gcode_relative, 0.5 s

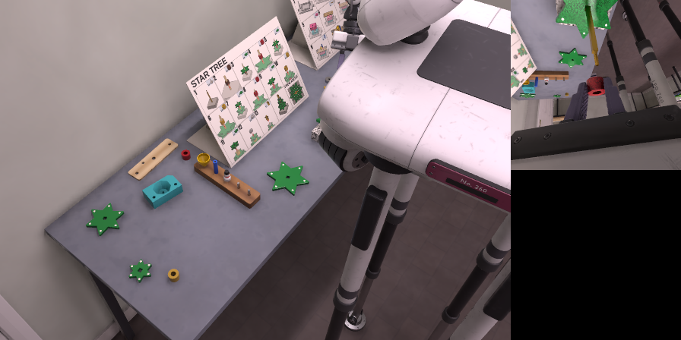R 399 -329 1050, -19 59 -79, -95 -32 -1, 25. Base. Camera -4 722 1948, 36 -53 -77, -83 -56 -1

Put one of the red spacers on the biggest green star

G91 G1 X-2.4 Y-8.1 Z-0.4 A0.0 B0.1 C-0.3 S0.5
